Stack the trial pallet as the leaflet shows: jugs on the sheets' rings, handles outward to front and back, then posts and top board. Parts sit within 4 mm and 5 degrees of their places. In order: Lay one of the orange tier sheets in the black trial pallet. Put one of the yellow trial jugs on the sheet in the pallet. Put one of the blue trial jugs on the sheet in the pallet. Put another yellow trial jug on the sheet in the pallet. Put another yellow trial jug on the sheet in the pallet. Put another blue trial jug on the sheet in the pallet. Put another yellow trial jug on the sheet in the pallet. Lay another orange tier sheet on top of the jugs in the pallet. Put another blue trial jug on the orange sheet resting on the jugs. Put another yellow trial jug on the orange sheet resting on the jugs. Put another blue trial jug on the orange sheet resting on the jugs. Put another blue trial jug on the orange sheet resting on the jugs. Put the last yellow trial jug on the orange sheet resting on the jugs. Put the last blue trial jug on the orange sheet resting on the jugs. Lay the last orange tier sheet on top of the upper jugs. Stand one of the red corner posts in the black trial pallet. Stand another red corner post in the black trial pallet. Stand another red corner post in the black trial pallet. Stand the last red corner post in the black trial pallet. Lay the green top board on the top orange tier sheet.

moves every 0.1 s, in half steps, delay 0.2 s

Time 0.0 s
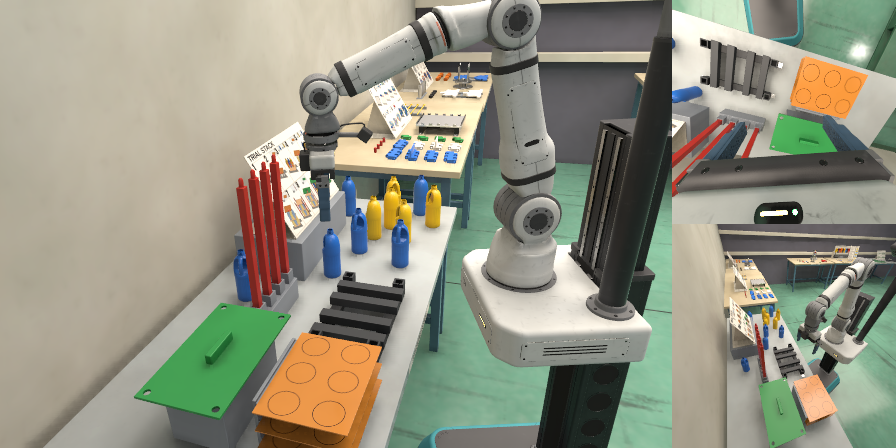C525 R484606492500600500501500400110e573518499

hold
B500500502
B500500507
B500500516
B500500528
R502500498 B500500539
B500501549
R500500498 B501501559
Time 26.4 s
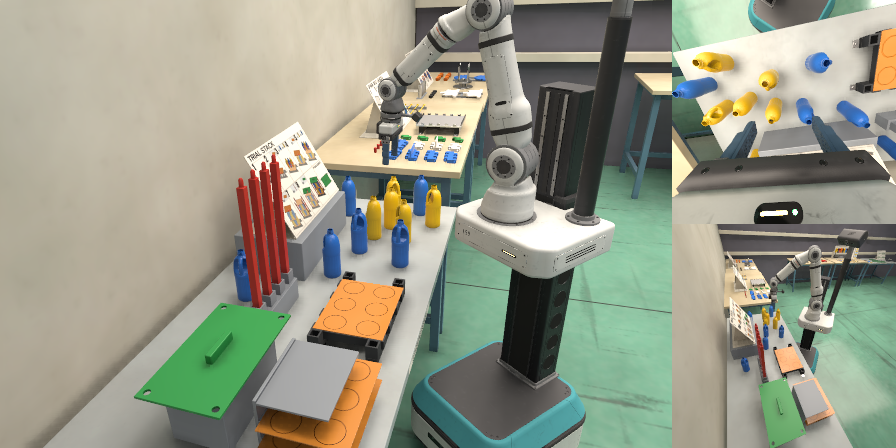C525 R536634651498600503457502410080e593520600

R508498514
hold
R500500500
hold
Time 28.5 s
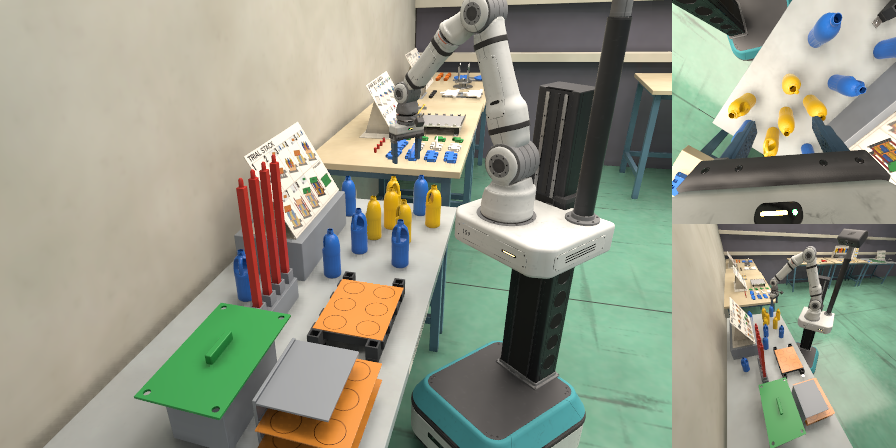C525 R552642667500600500407500464080e593522610

R522516518500538500500
R522516516500536500500
R522516516500536500500
R522514518502538500500
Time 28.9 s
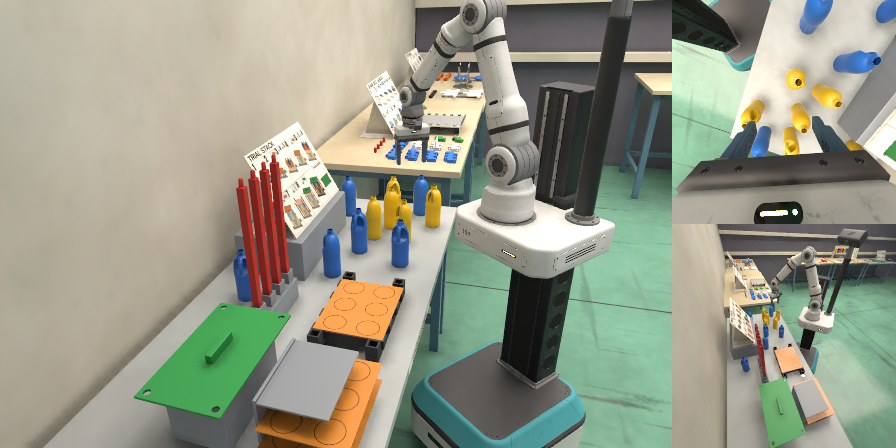C525 R557645670500600500401500488080e593523613

R522514518502538500500
R522516516500538500500
R522516516500536500500
R522514518500536500500
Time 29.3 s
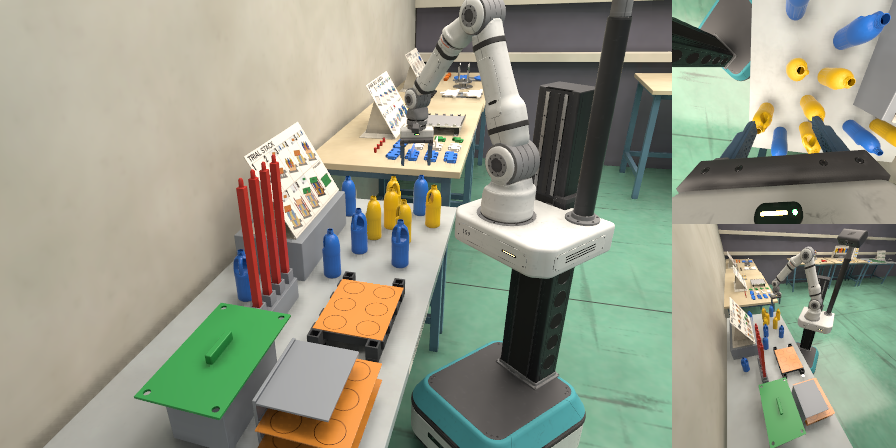C525 R562649674500600501402500518080e593524617

R522514518500538500500
R522516518500538500500
R522518518500538500500
R522516516500536500500
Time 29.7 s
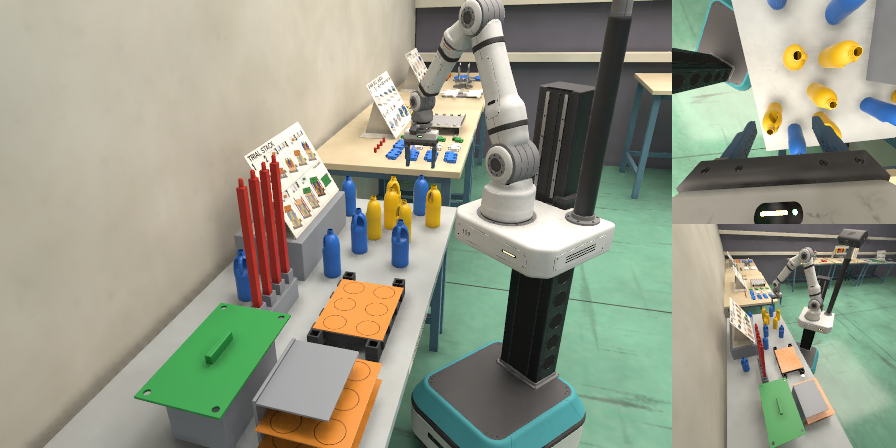C525 R567652677500600500410500544080e594526621

R522516518500536500500
R522516518500538498500
R522516518500538498500
R522516516502538500500
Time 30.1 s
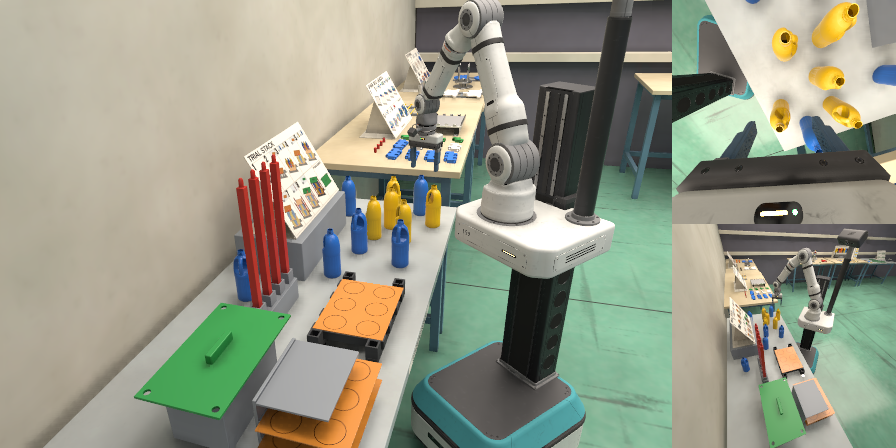C525 R571656681500600500425500566080e595527625

R520516516502536500500
R518518514500536500500
R516522512500538500500
R514526510500538500500
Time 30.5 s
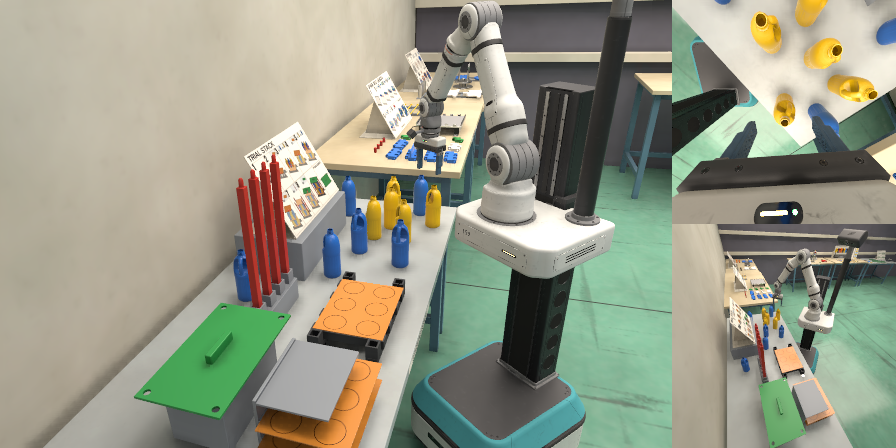C525 R575659684500600500443500582080e595529628

R512526508500538500500
R510528508500536500500
R510528508500536500500
R510524506500532500500
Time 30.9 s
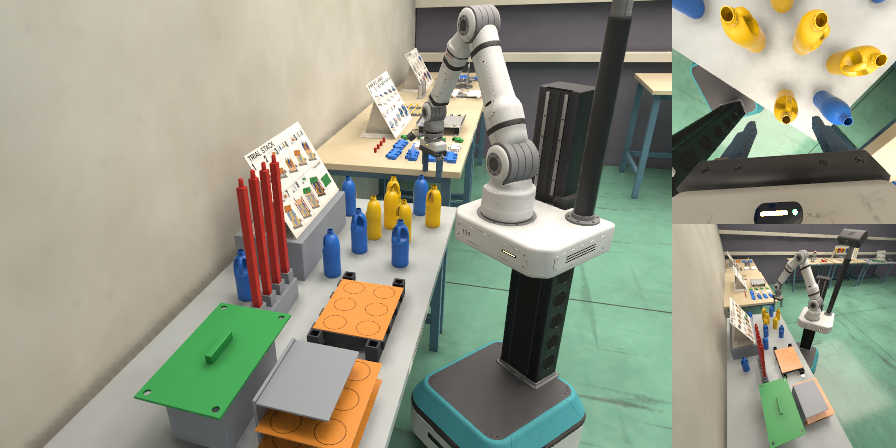C525 R578665686500600500470500596080e595532634

R508520504500528500500
R506514502502520500500
R504508502502514500500
R502504500
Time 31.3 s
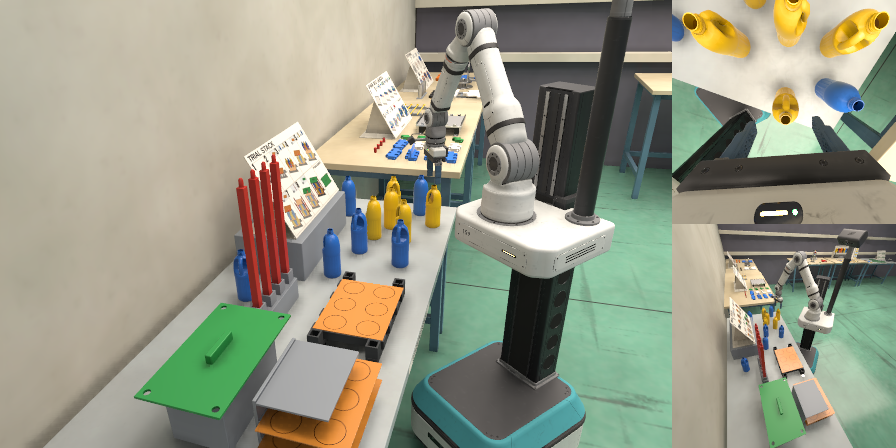C525 R580670687500600500492500600080e595534637

hold
hold
hold
R500506500500502500500
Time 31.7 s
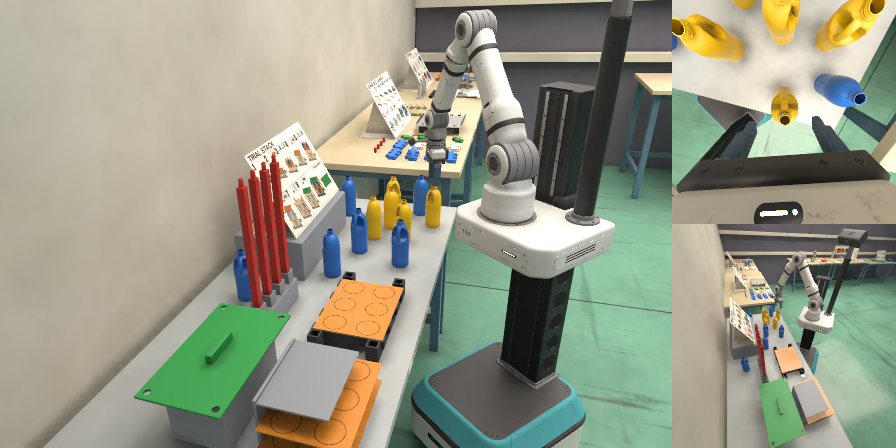C525 R580670687500600500496500600080e595535638

R500516500500506500500
R500528502500508500500
R500536502500510500500
R500544500
R500552500500504500500
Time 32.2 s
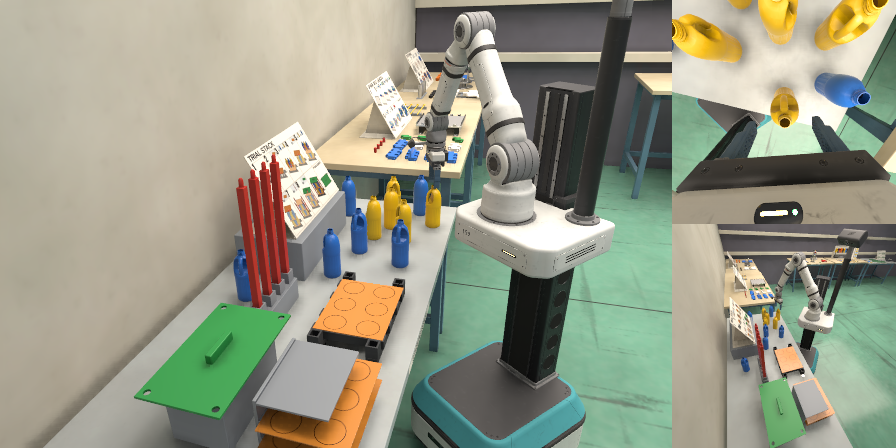C525 R580673687500600500500500600080e595536640

R500556500
R500556502
R500548502
R500540500
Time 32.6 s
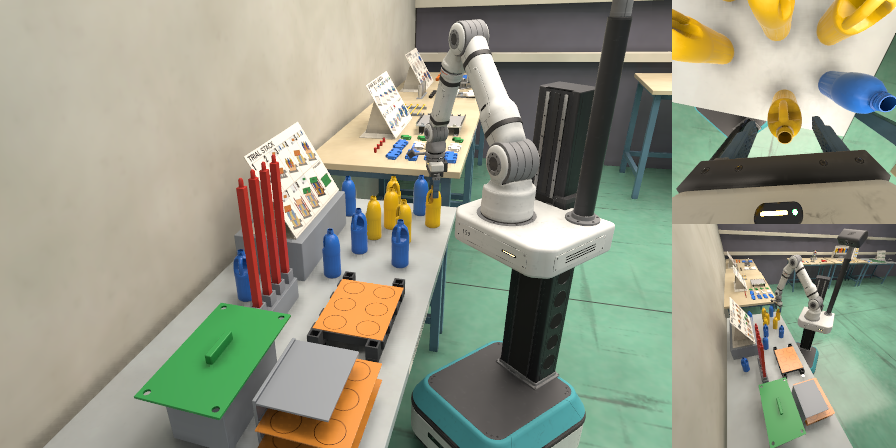C525 R580684687500600500503500600080e592543647

R500528498
R500518498
hold
R500502500
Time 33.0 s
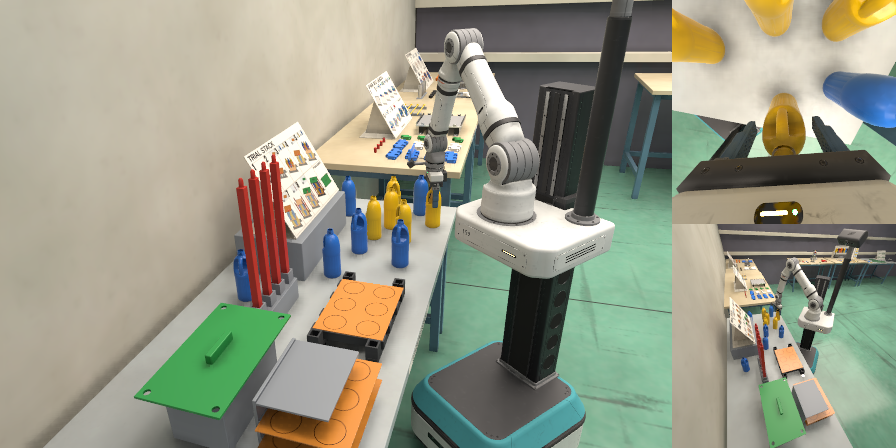C525 R581693687500600500503500600080e591548653

R500500500500500500496
hold
hold
R500500500500500500496
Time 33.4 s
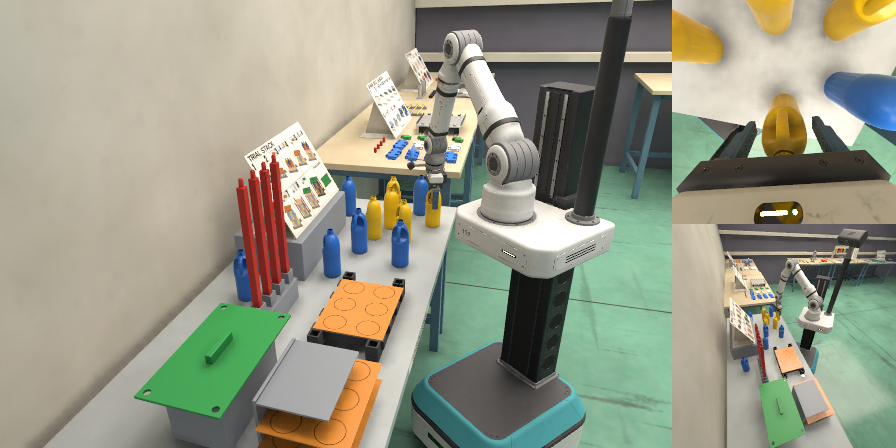C525 R581694687500600500503500600080e591549653

hold
R500500500500500500496
hold
R500498500500500500496
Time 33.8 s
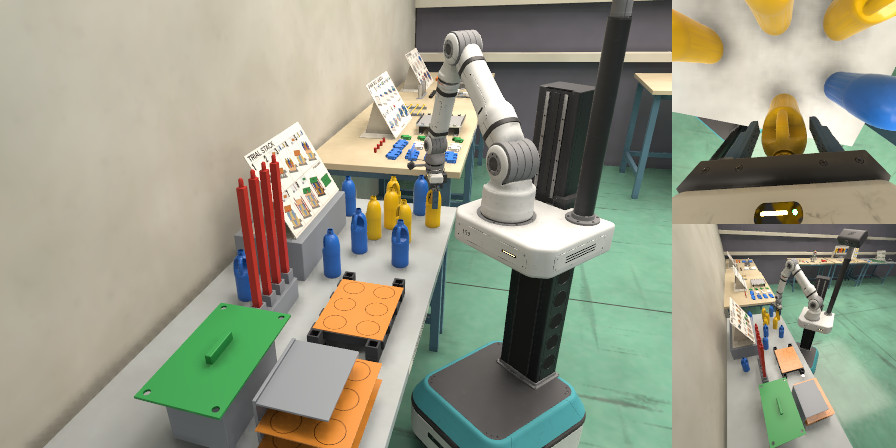C525 R581694687500600500503500600072e591549653

hold
R500500500500500500496
hold
R500500500500500500496
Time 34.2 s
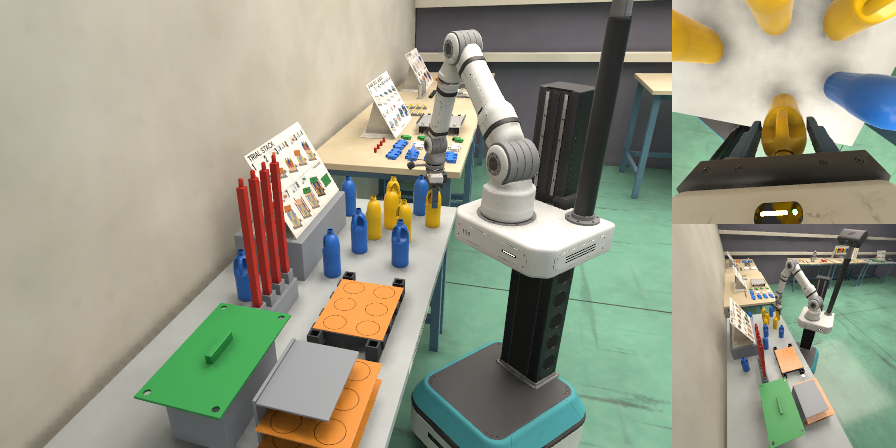C525 R581693688500600500503500600064e591549653

hold
R500500500500500500496
R500500500
R500500500500500500496
hold
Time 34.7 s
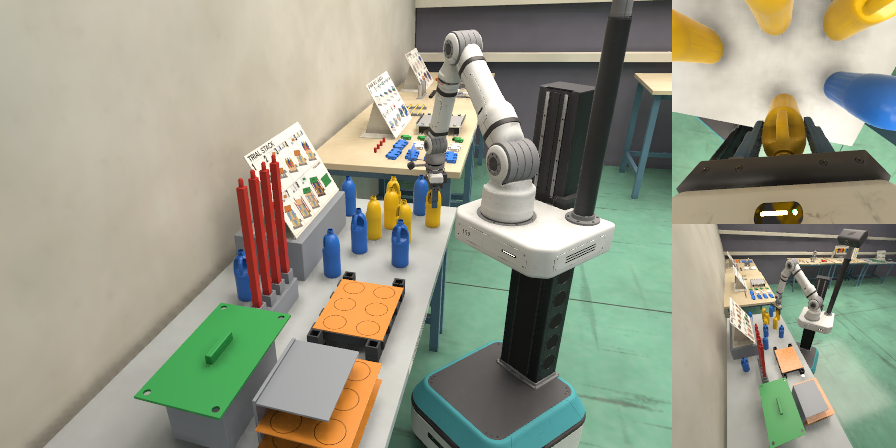C525 R581694688500600500503500600055e591549653

R500500500500500500496
hold
R500498500500500500506
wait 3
R500492498
R500480498
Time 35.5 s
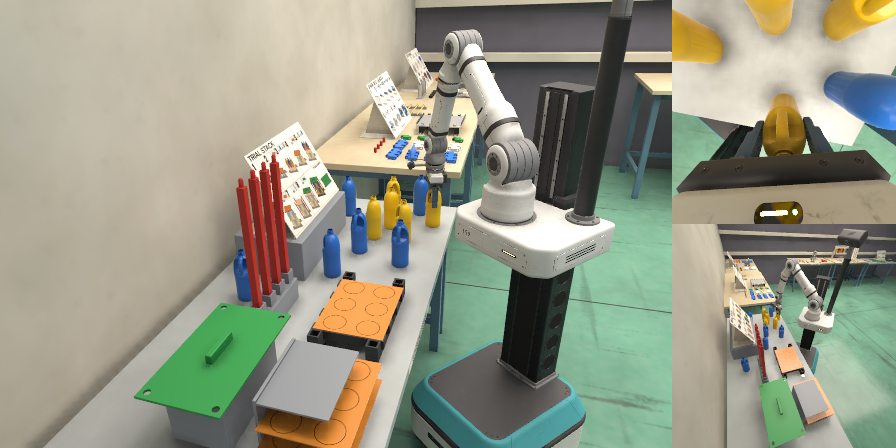C525 R581693688500600500503500600054e591549653

R500462498
R500446500
R500428500
R498416500
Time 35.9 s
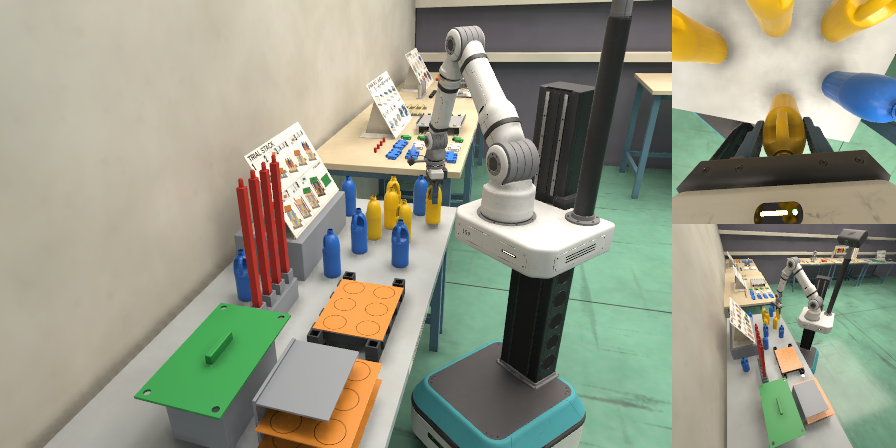C525 R581688687500600500503500600054e591546651

R494406496500494500500
R488404492500486500500
R482408488498476500500
R478414484498468500500
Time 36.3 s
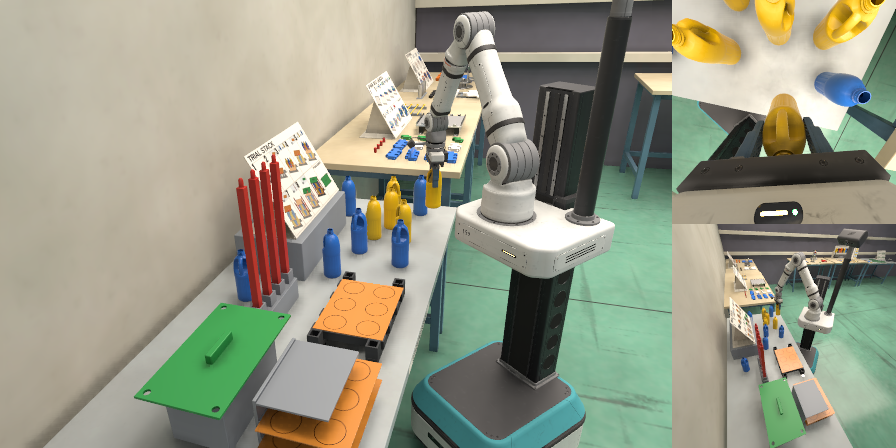C525 R579668687500600501499499600054e595533635

R474420484500462500500
R474426480500462500500
R470440470500462500500
R466456460498462500500
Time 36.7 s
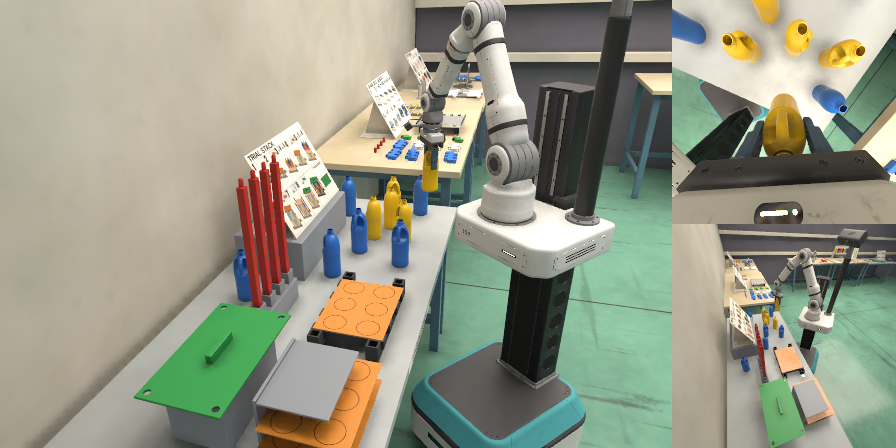C525 R575653684500600500477500597054e597527625

R462476444498462500500
R460490432500462500500
R458498424500462500500
R458500422500462500500
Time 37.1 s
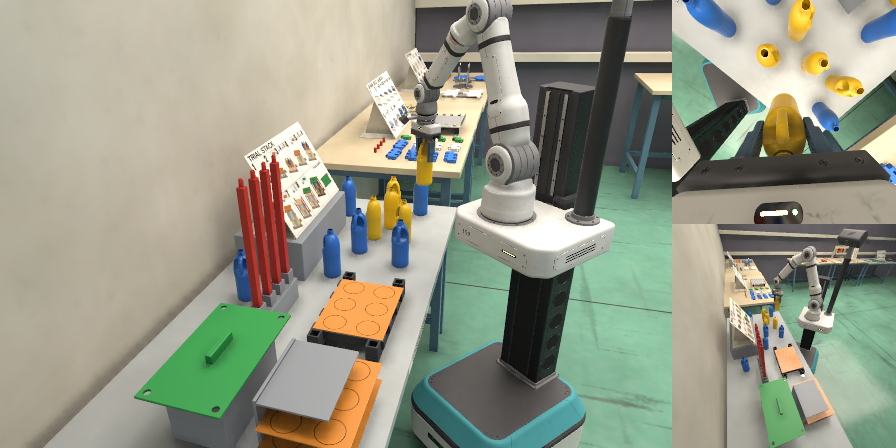C525 R568645674500600500452500587054e597523615

R456500426498462500500
R458500428498462500500
R458500426498462500500
R458498424500462502500
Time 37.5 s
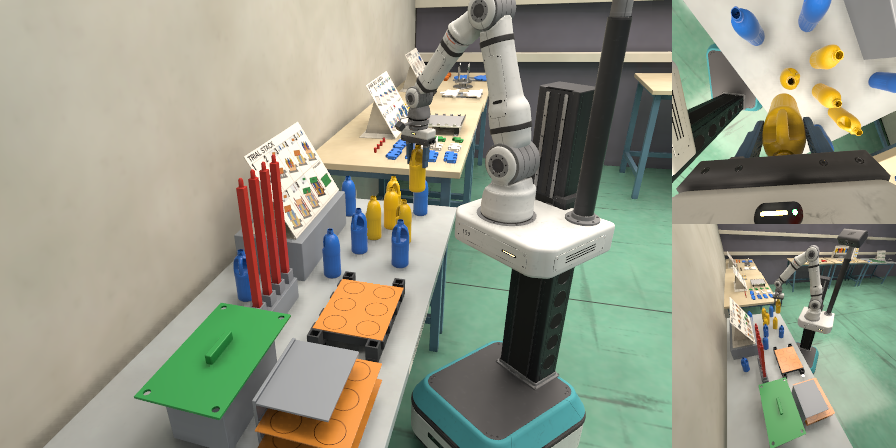C525 R559645659501600501429500571054e596520606

R458498422500462502500
R456498424498462500500
R454500424498462500500
R454500426498462500500
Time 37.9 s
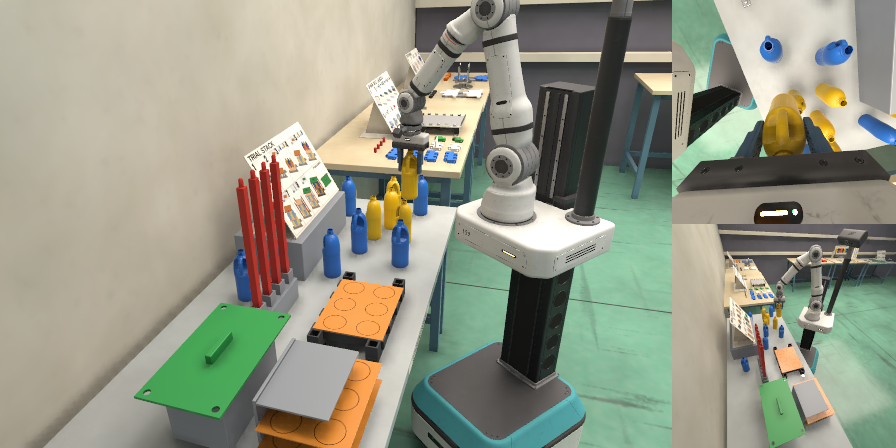C525 R551644643500600501413500549054e596519599

R456498426498462502500
R456496424498462502500
R456496424500462500500
R458498424500462500500
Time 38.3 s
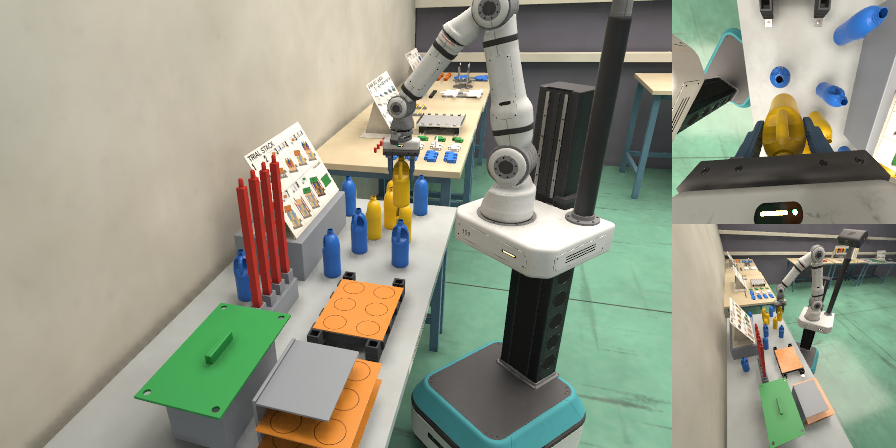C525 R541644628500600500403500523054e595518594

R460502424498462500500
R464504424498462500500
R470510422498462500500
R474512418498462502500
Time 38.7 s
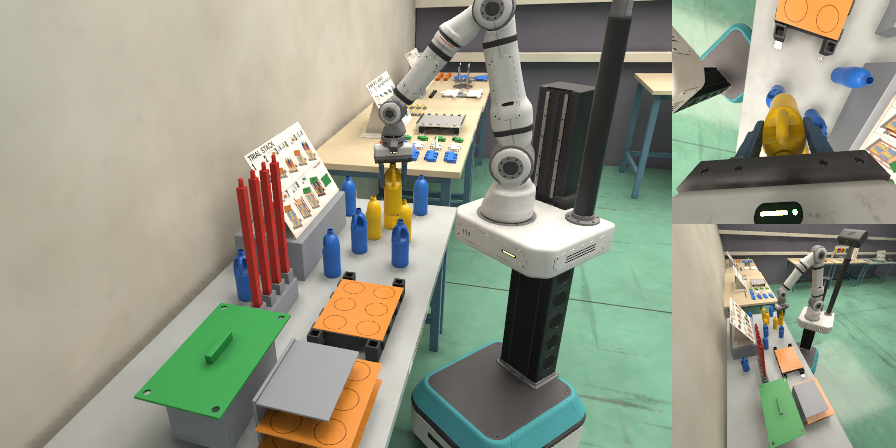C525 R533644612501600501400501496054e593518590

R478514418498462502500
R478514420498462500500
R478514420498462500500
R478514418500462500500
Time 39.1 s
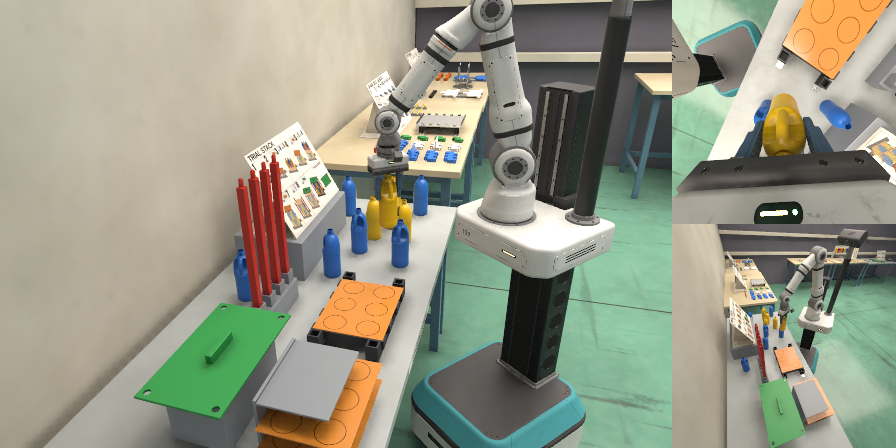C525 R528647596500600501405500469054e590519586

R480512418500462500500
R478512418498462500500
R476514420498462500500
R478516420498462500500
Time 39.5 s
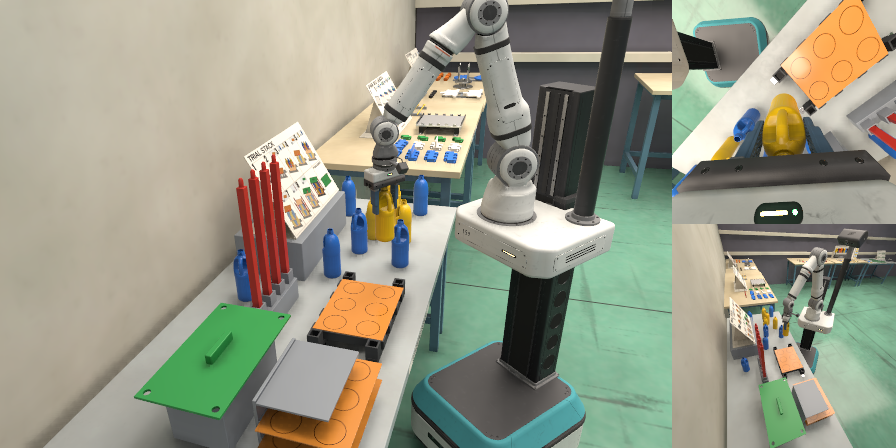C525 R523650577500600501419501441054e583521580

R478514418498464500500
R478512416498464500500
R478512416498462502500
R480514416500462500500
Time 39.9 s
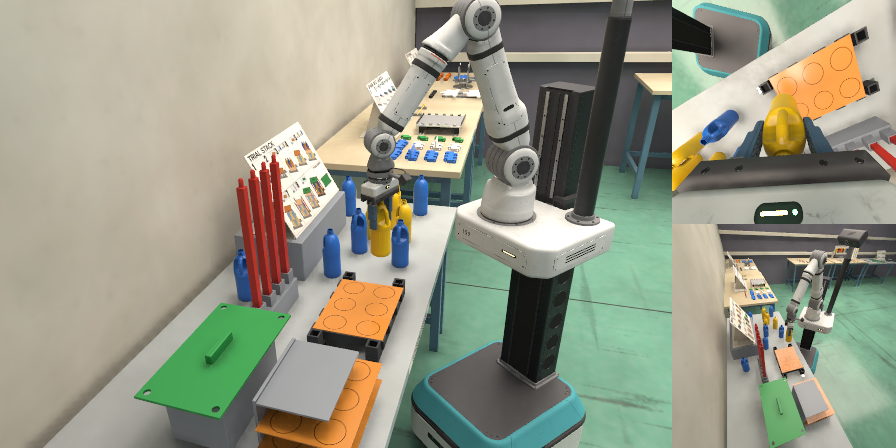C525 R518653560500600501438501422054e577523573

R482514416500464500500
R482516414498466500500
R480518412498474500500
R476520412498484500500
